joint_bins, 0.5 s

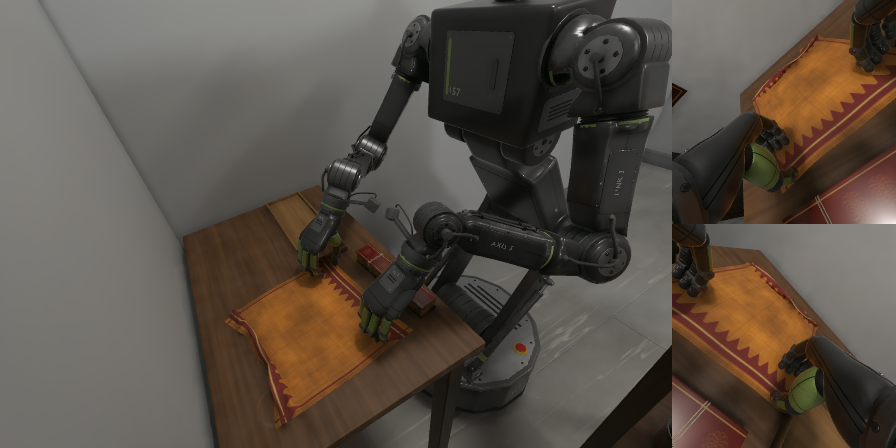R joints 29 11 -45 98 8 -78 34, 493 -18 23, 0 0 -100, 97 25 0, 34, tips 15 22 124, 21 72 125, 4 71 125, -13 72 121, -27 74 109. L joints 10 19 -20 114 6 -81 26, 462 179 23, 0 -1 -100, -100 -1 0, 34, tips 15 -22 124, 21 -72 125, 4 -71 125, -12 -72 122, -27 -74 109. Torso joints 449. Base. Camera 652 504 549, -29 -75 -60, -88 45 -14

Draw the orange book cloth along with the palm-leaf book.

127 128 128 126 127 131 128 90 128 128 128 128 128 128 128 128 128 128 128 128 128 128 128 126 128 128 127 127 130 128 92 128 128 128 128 128 128 128 128 128 128 128 128 128 128 128 128 128 128 128
